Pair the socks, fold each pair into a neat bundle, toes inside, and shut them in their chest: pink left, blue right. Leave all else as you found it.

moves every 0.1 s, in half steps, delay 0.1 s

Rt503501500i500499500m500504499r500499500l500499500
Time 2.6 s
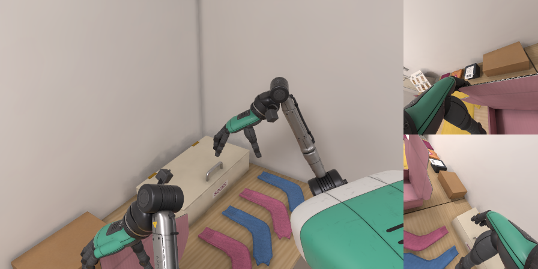C530 R518654485500600500401500514096t515488623i521606624m504606625r487607622l472604602e582677470 L451657388500600500599500486096t515512623i521394624m504394625r487393622l472396602e490661319

Rt500513501m500513497r500490501l500490505
Rt498523502i501486503m500513497r499483503l497485507
Rt498531502i502483504m500510498r497483502l496485506
Rt500526500i503483503m500506499r497483501l497484505
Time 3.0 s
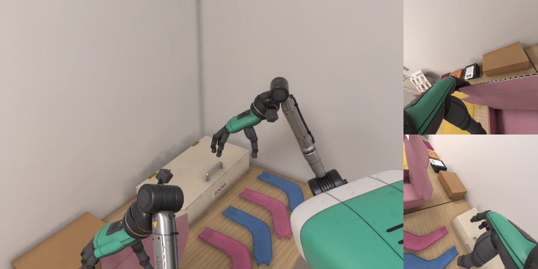C530 R518654485500600500401500514088t515505625i522597626m504619623r487594624l470593608e582677470 L451657388500600500599500486096t515512623i521394624m504394625r487393622l472396602e490661319

Ri502482501r499483499l498484503
Ri501482500r501483498l500484502
Ri499483499r502484497l503485501
Ri498483498r502484496l505486499
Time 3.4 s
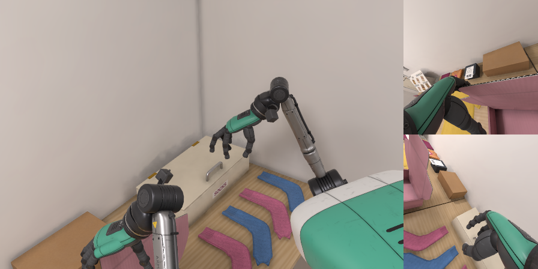C530 R518654485500600500401500514058t515526625i524574628m504623622r485572623l468572612e582677470 L451657388500600500599500486096t515512623i521394624m504394625r487393622l472396602e490661319

Ri498483496r502485495l505486498
Ri498484495r502485494l505487497
Ri498484494r502486493l505487496
Ri498486494r502487492l505488495
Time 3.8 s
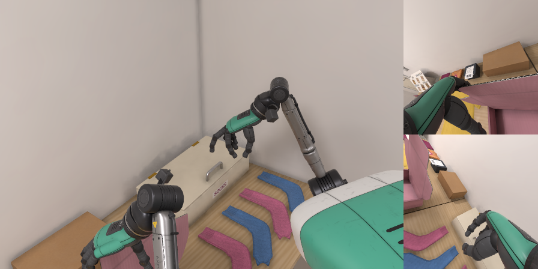C530 R518654485500600500401500514046t515526625i522552623m504623622r488552616l474554610e582677470 L451657388500600500599500486096t515512623i521394624m504394625r487393622l472396602e490661319

Ri499490495r502487491l505488494
R502494500i500495496r501488490l505489493 L502494500
R502482500i500497497r501489490l504491494e502486500 L502480500e510490506
R504468498500500502500i500498497r501490489l503495495e502470498 L504466498500500502500e518476510
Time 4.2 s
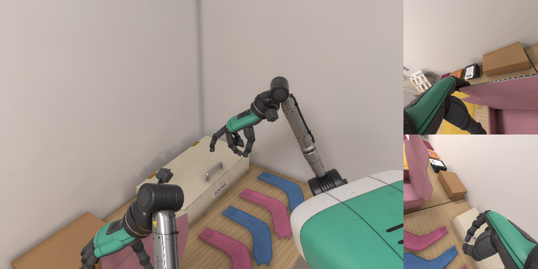C530 R518653485500600500401500514040t515526625i520540617m504623622r490536605l480539602e582676470 L451656388500600500599500485096t515512623i521394624m504394625r487393622l472396602e490661319

R504454498i499497497r501491488l503497496e504458496 L504452498e522462508
R504448498i499498497r501494490l502498496e500452498 L504448498e522454508
R502444500i499498496r501497492l503498496e500446500 L502444500e522450510
R500452500i500498497r500499494l503498496e502452498 L498452500e520454506
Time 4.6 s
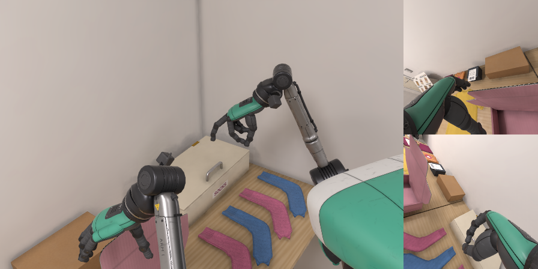C530 R519642485499600500401499514039t515526625i519537613m504623622r491526592l481533596e583668470 L452645388499600500599501485096t515512623i521394624m504394625r487393622l472396602e494653321

R498456500i500498496r500500494l503499496e502454498 L498456500e518456504
R498458500i500497496r500500495l502499496e502456498 L500458500e516458504
R500462500i500498496r500500495l502499496e504460498 L500462500e514460502
R500464500i500498496r500501495l503499496e502462498 L500464500e514462502
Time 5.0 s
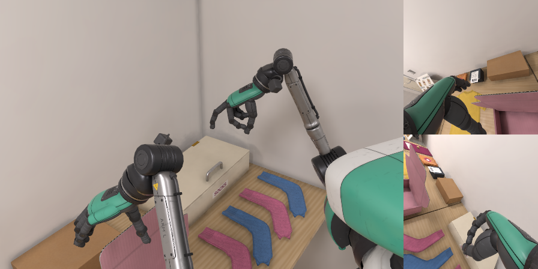C530 R519633485499600500401499514038t515526625i519534608m504623622r492526584l481531591e583657470 L452636388499600500599501485096t515512623i521394624m504394625r487393622l472396602e498643323

R500462500i500498496r500501495l503499496e502462498 L500464500e514462502
R500462500i500498496r500501495l503499496e502462496 L498464500e514462502
R498462498i500498495r500501495l502500496e500462496 L498464500e514462504
R498462498i500498495r499502496l502500496e500460498 L500462500e516462506
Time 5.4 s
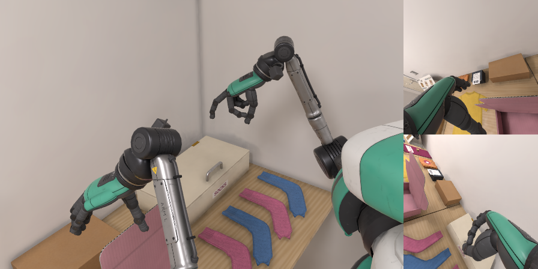C530 R519625485499600500401499514037t515526625i519532603m504623622r492527578l482530586e584649469 L451628388499600500599501486096t515512623i521394624m504394625r487393622l472396602e501634323

R498464500i500499495r499502496l502500496e498462496 L500466500e516464506
R498472500i500499495r499502496l502500495e498470492 L498474498500500498500e516470504
R498486500500500498500i500499495r500502496l502500495e496484494 Le512486506
Ri500499495r500502496l502500495
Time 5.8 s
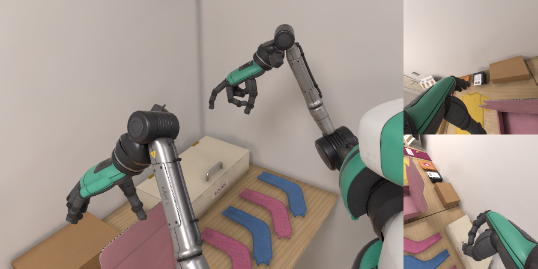C530 R518618485499600500401499514037t515526625i519531598m504623622r491530572l482529581e583641468 L451621388500600500599500485096t515512623i521394624m504394625r487393622l472396602e505627324

Ri500499495r500503496l502500495 L498502502
Ri500499495l502500495
Ri500499495l502501496 L500496500
Ri500499495l501501496
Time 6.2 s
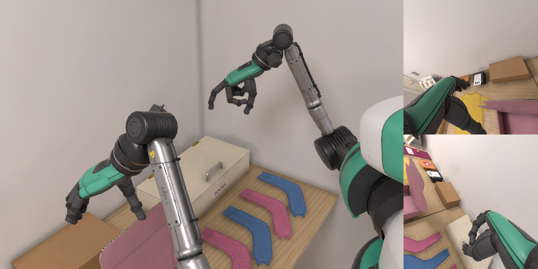C530 R518619485500600500401500514036t515526625i519531592m504623622r491533567l482529575e583641468 L451622388501600500599499485096t515512623i521394624m504394625r487393622l472396602e505626325

Ri500499495l501501496 B499497500
Ri500500495l501501496 B497488500
Ri500500495l501501496 B494478500
Ri500501495l501501496 B492472500
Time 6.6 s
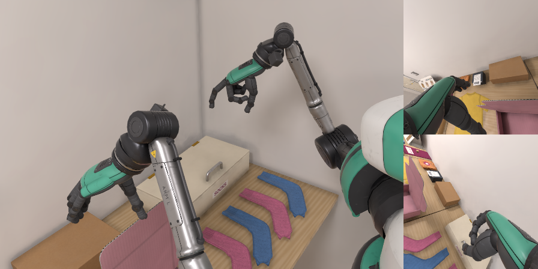C530 R519618487500600500401500514036t515526625i519530586m504623622r491533566l482530570e584641470 L452622389501600500599499486096t515512623i521394624m504394625r487393622l472396602e506627327

Ri500501495l501502496 B492470500
Ri500501496l501502496 B494474500
Ri500501496l500502496 B496483500
R494496488i500501496l500502496
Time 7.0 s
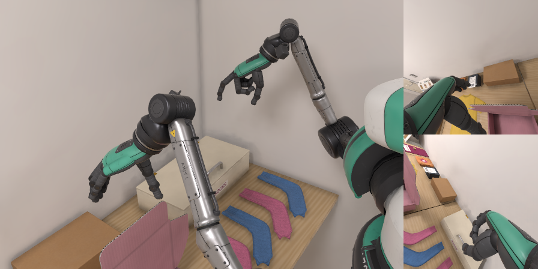C530 R525619501500600499401500514036t515526625i519532580m504623622r491533566l481532566e588640481 L458622404500600499599500485096t515512623i521394624m504394625r487393622l472396602e511626338

Ri500502496
Ri500502496
Ri500502496
hold
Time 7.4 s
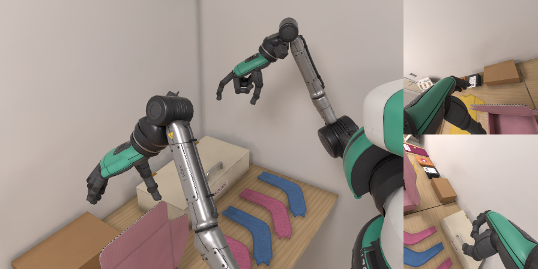C530 R524618499500600500401500514037t515526625i519534575m504623622r491533567l480534562e589641483 L457622401500600500599500486096t515512623i521394624m504394625r487393622l472396602e511626340

hold
hold
hold
R500528498504504508500e516532486
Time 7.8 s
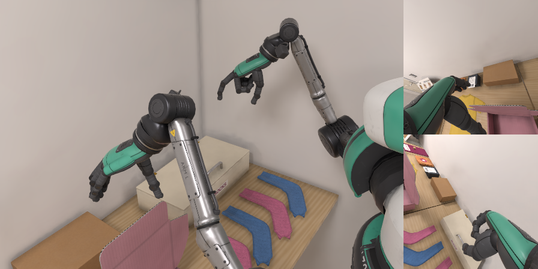C530 R525619500500600500401500514038t515526625i519535573m504623622r491533567l480534562e589641483 L457622403500600500599500485096t515512623i521394624m504394625r487393622l472396602e512626340

R500560506506508516500e536564469
R500588512508512522500e559584451
R500598514510516524500e563592435
R500604512512518526500e553600415
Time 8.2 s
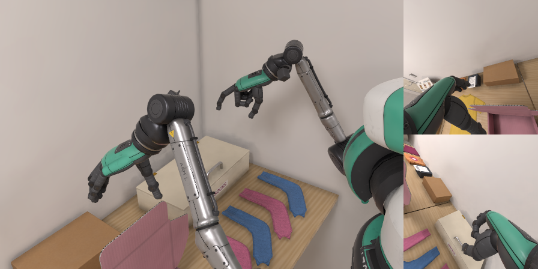C530 R524633502488599505403487521038t515526625i519535573m504623622r491533567l480534562e596652477 L457622403500600500599500485096t515512623i521394624m504394625r487393622l472396602e512626340

R498602510512516528500
R498602508512516526500
R500602508512516526500
R500604512512514526500
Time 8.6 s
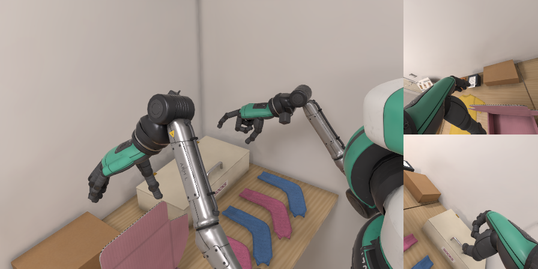C530 R523655505470594515411467530038t515526625i519535573m504623622r491533567l480534562e606672456 L457622402500600500599500485096t515512623i521394624m504394625r487393622l472396602e512626340

R500606514510514526500
R498608514510516524500e542520405
R498608512510516524500e565496435 L500500500
R498606512510514524500e571482461
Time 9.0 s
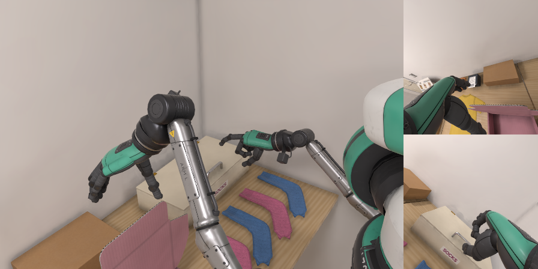C530 R522677508456586526422449536038t515526625i519535573m504623622r491533567l480534562e612681432 L457622403500600500599500485096t515512623i521394624m504394625r487393622l472396602e512626340

R498604510510512524500e566472487
R496604510510512524500e558468515
R494604510510514524500e551460549
R496588510508512520500e539454573
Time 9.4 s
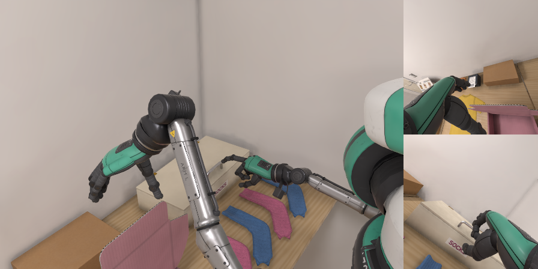C530 R521699510444575536436434539038t515526625i519535573m504623622r491533567l480534562e626676429 L457622403500600500599500485096t515512623i521394624m504394625r487393622l472396602e512626340

R500564508506508514500e521460570
R500534506504506508500e505478542
Re500494514
hold
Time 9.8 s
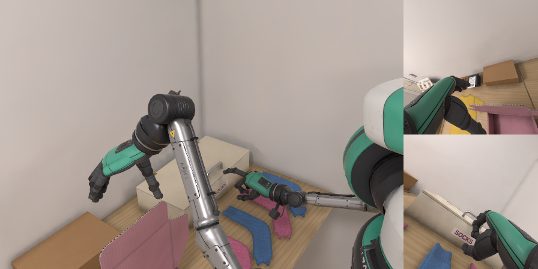C530 R520711512440568542445427540038t515526625i519535573m504623622r491533567l480534562e631669442 L457622403500600500599500485096t515512623i521394624m504394625r487393622l472396602e512627340

hold
R500498500
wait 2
R502498500
hold
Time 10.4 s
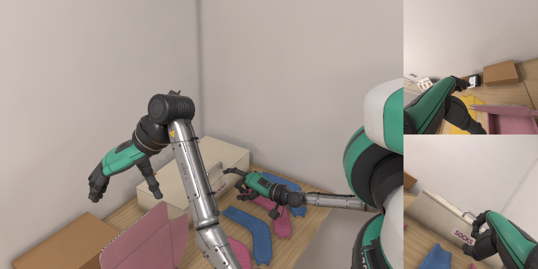C530 R520711512440568542445427540038t515526625i519535573m504623622r491533567l480534562e631669442 L457622403500600500599500485096t515512623i521394624m504394625r487393622l472396602e512626340

R500498500
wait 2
R488514512
R474528526500498500500
R464526531
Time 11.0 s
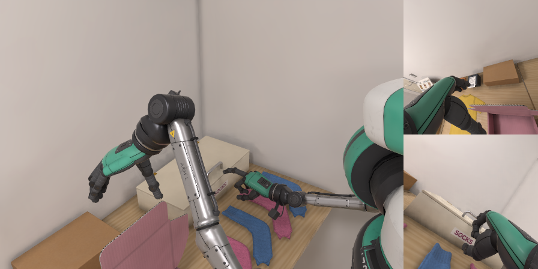C530 R520712513440568542445427540038t515526625i519535573m504623622r491533567l480534562e630669443 L457622402500600500599500485096t515512623i521394624m504394625r487393622l472396602e512626340

R462516531
R464500527
R468482521
R474456516500500498500
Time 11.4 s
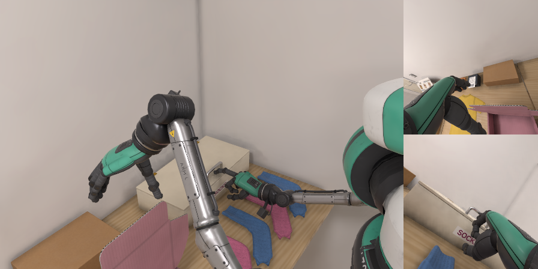C530 R512715520440568542445427539038t515526625i519535573m504623622r491533567l480534562e622669452 L457622403500600500599500485096t515512623i521394624m504394625r487393622l472396602e512627340

R478430516498500496500m500504498
R474418518496500494500m501506497
R468420519494500492500m501508496e397562422
R466422521492500488500m501508496e401534464
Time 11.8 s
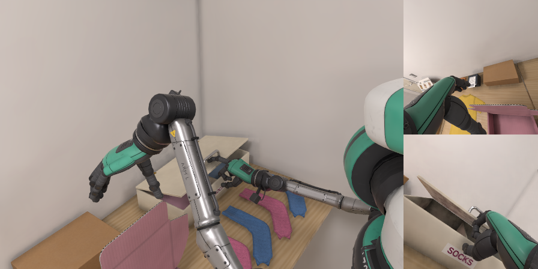C530 R506703523441570541443428540037t515526625i519535573m504622622r491533567l480534562e612679441 L458622403500600500599500485096t515512623i521394624m504394625r487393622l472396602e512626340

R466422527492500486500e414512503
R462426531490500486500m500502499
R453428533488500484500m499497502
R447432535486500480500m499493504
